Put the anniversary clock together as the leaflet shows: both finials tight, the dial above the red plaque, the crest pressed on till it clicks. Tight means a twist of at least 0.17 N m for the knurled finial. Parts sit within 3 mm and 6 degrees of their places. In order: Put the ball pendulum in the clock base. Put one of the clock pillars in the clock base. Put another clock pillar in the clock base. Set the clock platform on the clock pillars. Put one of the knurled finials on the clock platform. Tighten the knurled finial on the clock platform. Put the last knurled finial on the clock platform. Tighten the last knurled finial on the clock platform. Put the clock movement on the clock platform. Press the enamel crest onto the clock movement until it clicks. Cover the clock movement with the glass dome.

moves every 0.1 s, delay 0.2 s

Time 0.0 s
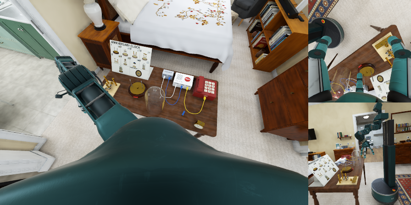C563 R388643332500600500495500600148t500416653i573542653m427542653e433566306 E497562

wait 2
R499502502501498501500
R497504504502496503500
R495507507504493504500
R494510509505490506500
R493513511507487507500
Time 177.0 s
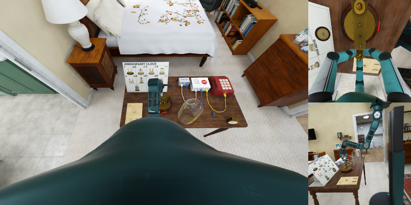C563 R502679364500600500463500407019t500482652i516509652m485509652e494636283 E497562

Ri493494496
Ri493494496
Ri493494496
Ri493494496
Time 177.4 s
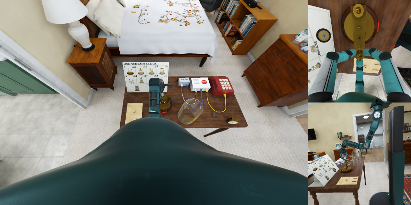C563 R503678364500600500462500408020t500482652i516509652m485509652e495636283 E497562

Ri493494496
R500501499i493494496
R500508500i493493496
R500515500i493493496
R499516500i493493496
R499511500i493493496
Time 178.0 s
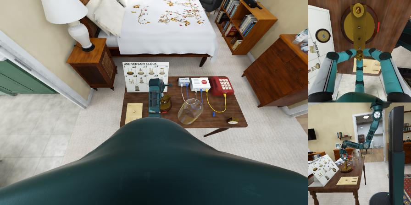C563 R503681364500600500462500407020t500482652i516509652m485509652e495636283 E497562

R499507500i493493496
R500504500i493493496
Ri493493496
Ri493493496
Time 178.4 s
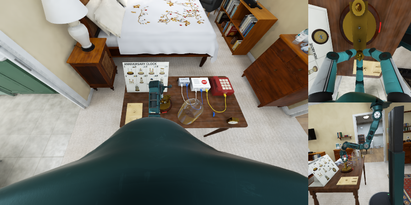C563 R503685364500600500462500407020t500482652i516509652m485509652e495636282 E497562

Ri493493496
Ri493493496
Ri493493496
Ri493493496
Ri493493496
R500500499i493493496
R500501499i493493496
R499502499i493493496
R499504499i493493496
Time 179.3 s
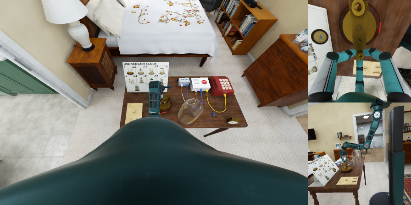C563 R503685363500600500462500407020t500482652i516509652m485509652e495636282 E497562

R499505499i493493496
R499506499i493493496m507496496
R500505499i493493496
R500505499i492492495m507495496
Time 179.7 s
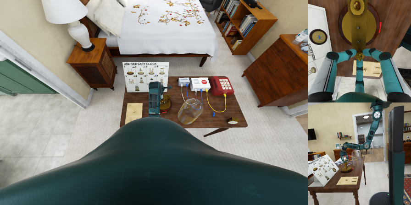C563 R503687363500600500462500407020t500481652i516509652m485509652e495636281 E497562

Rt500509497i491491495m509495496
R500500500t500510496i490491494m511493494
R499500500i490491494
R499500500i490491494
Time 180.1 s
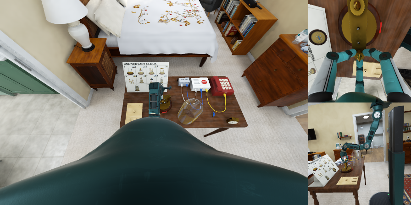C563 R503688363500600501462501407019t500481652i516509652m485509652e495637281 E497562

Ri490490494m510493495
Ri490490494
Ri490490494
R499500499500501500500i490490494
R499500499500514500500t500509496i491491494m509494495
R498500499500533500500i491491494m509494495
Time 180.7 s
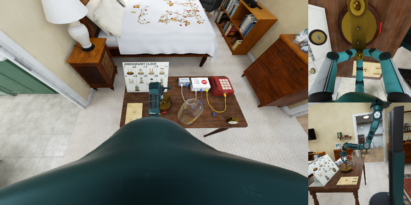C563 R503688363500600500462500407019t500482652i516509652m485508652e494636281 E497562

R498500499500548500500i491491494
R499500499500553500500i491491495m509494496
R499500499500555500500i492491495m508494496
R499500499499555500500i492491495
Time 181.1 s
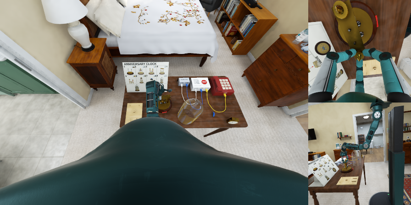C563 R502688363500600500430500429019t500481652i515509652m485508652e492635284 E497562

R498500499499555500500i492491495m508494495
R498499499499555500500i492491495m508494495
R498499499499555500500i492491495m508494495
R499499500499554500500i493491496m508494496
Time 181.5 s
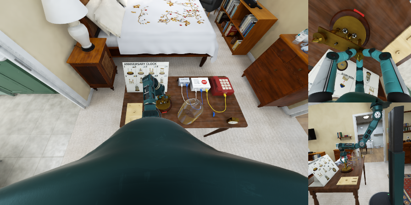C563 R503688363500600501400500497019t500481652i515509651m485509652e490628296 E497562

R499499499499539500500i493491496m508494496
R499499499499519500500i493491496m508494496
Ri492491496m509493496
Ri493491495m509493495
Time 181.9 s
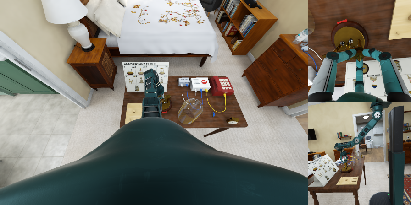C563 R503688363500600501421500562019t500481652i515509652m485509652e491617309 E497562

Ri493492496m508494496
R499499500500498500500t500504498i497496498m504497498
R500499501500496500500t500499500i501500500m500500499
R500499501500482500500m499501500
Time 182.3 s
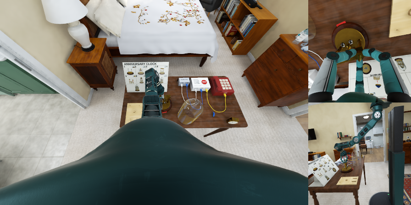C563 R503688363500600500424500565019t500482652i515509652m484509652e491616310 E497562

R500499501500462500500t500498500i501501500m498501500
R500499500500448500500i501501499m498501500
R501499499500443500500t500498499i502501499m497502500
R501499498500443500500i502501499m498501500
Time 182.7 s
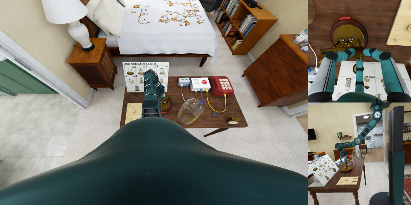C563 R503687364500600500406500534024t500478653i517510652m483510652e491620306 E497562

R501500499500444500500t500499500
R501500499501444500500i502501500m499501500
R501500500501444500500i501501501
R501500499500443500500t500499500i501501501
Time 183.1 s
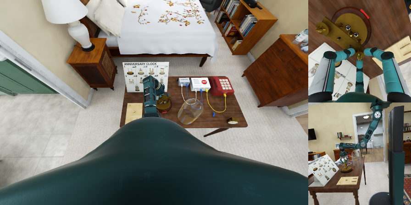C563 R503687364500600499410500456028t500477652i519511651m481511652e491631292 E497562

R501500500500444500500
R501500500501460500500
R501500501501481500500
hold
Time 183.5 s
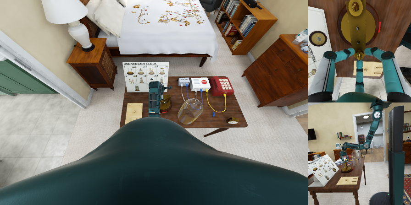C563 R503687364500600500467500406030t500476652i520512652m480512652e495636282 E497562

hold
R499500499500502500500i499500500
R499500499500504500500t500506500i496498500m504498500
R500500499500504500500t500510500
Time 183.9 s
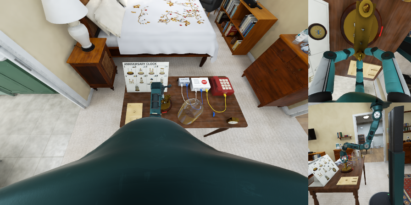C563 R503687364500600500475500403030t500476652i520512652m480512652e496637281 E497562

R501500500500507500500t500504500i496498500
R500500500500524500500t500499500i496498500m504498500
R500501499500543500500i498499500m499500500
R500500500500554500500t500506498i497498498m504498498
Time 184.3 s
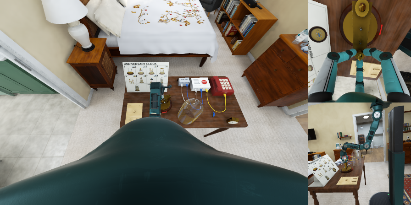C563 R503687363500600500466500406023t500481653i517510653m482510652e495636281 E497562

R500500501500556500500t500510497i493496496m507496496
R500500502500556500500t500512496i490494494m512493494
R500500501500556500500
R500499501500556500500t500509496i490494495
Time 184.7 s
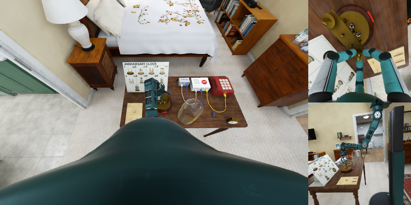C563 R503687363500600500411500454020t500482652i515509652m483510652e492633288 E497562

R500500501500556500500
R500500501499555500500m511494495
R500500501499552500500
R501499501499534500500
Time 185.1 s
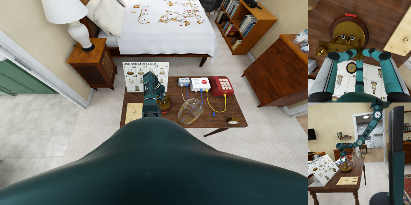C563 R503687363500600501405500530019t500483652i515509652m484509652e491624301 E497562

R501499501500514500500
Ri490495495m510495495
Ri490495495m510496495
Rt500506497i492496496m508497496
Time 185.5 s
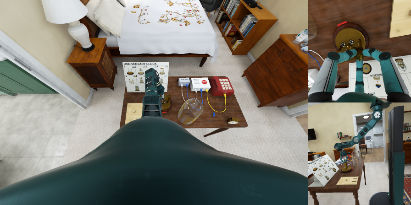C563 R503687363501600500424501565019t500483652i516509652m484509652e492616310 E497562

R500500501500498501500t500502499i497499499m503499499
R499501501500494501500t500499500i501500500m499500500
R499501501500475501500t500499500i501501500
R499501501500456501500t500498500i502501500m498501500
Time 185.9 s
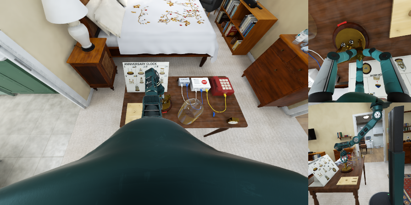C563 R503687363501600500423501564021t500482652i516509652m483510652e492616310 E497562

R499501500500445501500t500498500i502501500m498501500
R500501499500444500500t500498500i503501500m497502500
R500501499501444500500t500498500i502501500m499501500
R500500499501443500500t500498500m499501500
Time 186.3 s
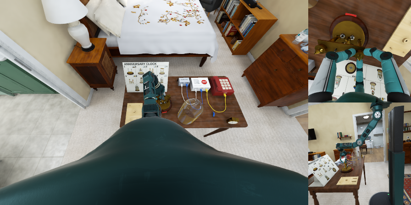C563 R503687364500600500400500509026t500479653i518511652m482511652e490624302 E497562

R501500498500443500500
R501500498500444500500t500499500
R501500499500444500500
R500500500501447500500i501500500m499500500
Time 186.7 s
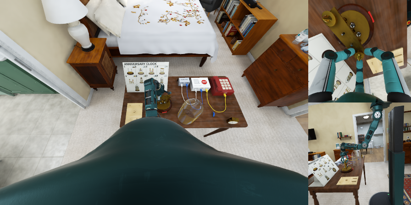C563 R503687363500600499425500434029t500477653i520511652m480511652e492633288 E497562

R500500501501466500500
R500500501501486500500
hold
hold
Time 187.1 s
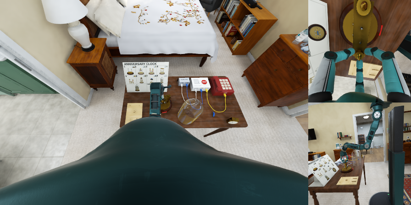C563 R503687363501600500474500403030t500477653i520512652m480512652e495637281 E497562

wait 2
R501500499
R500501498
R500501499
hold
